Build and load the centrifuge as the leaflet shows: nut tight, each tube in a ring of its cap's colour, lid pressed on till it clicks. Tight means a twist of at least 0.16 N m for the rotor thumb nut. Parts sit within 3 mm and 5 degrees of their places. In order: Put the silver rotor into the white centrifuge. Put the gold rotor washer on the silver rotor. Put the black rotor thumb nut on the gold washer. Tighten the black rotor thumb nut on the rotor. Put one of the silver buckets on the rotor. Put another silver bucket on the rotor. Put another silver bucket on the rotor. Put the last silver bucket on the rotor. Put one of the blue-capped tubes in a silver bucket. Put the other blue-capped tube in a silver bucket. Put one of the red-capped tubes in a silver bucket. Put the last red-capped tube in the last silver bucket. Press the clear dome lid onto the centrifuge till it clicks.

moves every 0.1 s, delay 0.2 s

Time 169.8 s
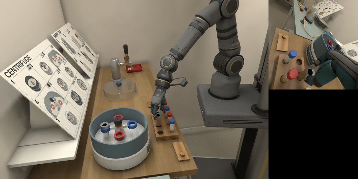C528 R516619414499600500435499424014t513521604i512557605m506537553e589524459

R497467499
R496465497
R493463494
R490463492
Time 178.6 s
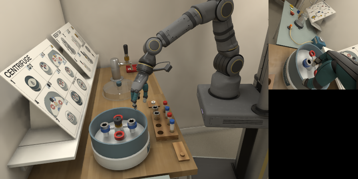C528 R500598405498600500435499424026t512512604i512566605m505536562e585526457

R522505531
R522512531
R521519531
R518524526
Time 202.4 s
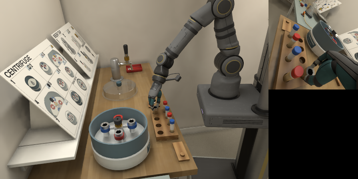C528 R514626437499600500435500424013t513521604i513557605m506536554e586525463

R500482501
R500479501
R500476500
R499474500
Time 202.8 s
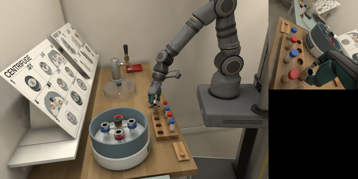C528 R514621437499600500435500424014t513521604i513557605m506537553e590524463

R499472500
R498470500
R497467498
R493465495
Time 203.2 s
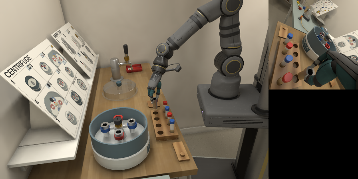C528 R514612437499600500435500424014t513521604i513557605m506537553e596523463

R490463493
R487467490
R486473488
R483482485
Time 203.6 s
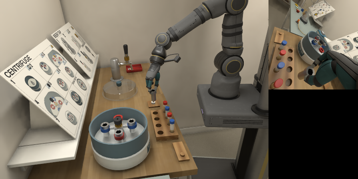C528 R512600435499600501435500424014t513521604i513557605m506537553e598523463

R481489484
R478494481
R476496479
R474497477
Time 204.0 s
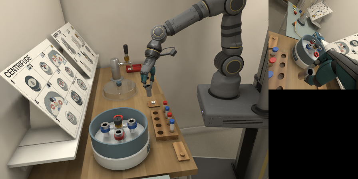C528 R506593429499600501435500424014t513521604i513557605m506537553e593523462

R472497475
R471497475
R470497475
R471498475
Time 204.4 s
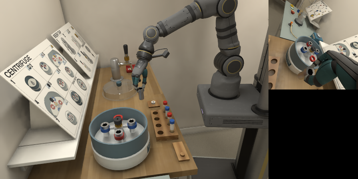C528 R497592421499600501435500424014t513521604i513557605m506537553e583526460

R472498476
R474499477t502511497m500501499
R476500479
R479500481
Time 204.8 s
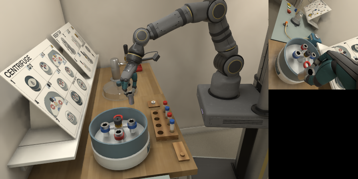C528 R485592411500600501435500424014t513521604i513557605m506538553e573530457

R481500484
R484502487
R487506489
R489508491
